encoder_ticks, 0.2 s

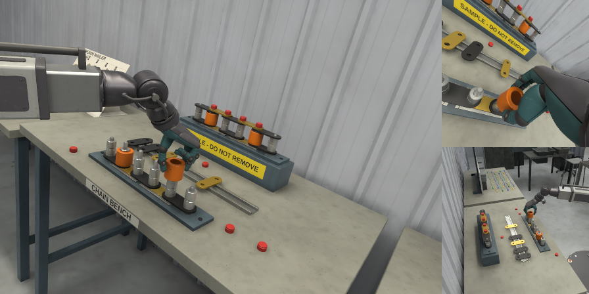R joints 18 95 69 6 -58 -10, 681 -175 963, 0 0 -100, 99 -17 0, 46, tips 16 13 122, 24 74 123, 6 74 123, -8 28 65, -17 31 56. Torso joints 617. Base. Camera 178 -720 1311, 73 60 -35, 68 -71 21
2256,3126,69,2118,1383,1933,46,16,13,122,24,74,123,6,74,123,-8,28,65,-17,31,56,617,0,0,2048

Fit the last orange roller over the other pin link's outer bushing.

2256,3146,71,2117,1362,1936,53,16,8,122,24,79,123,6,80,123,-8,28,66,-16,30,59,617,0,0,2048
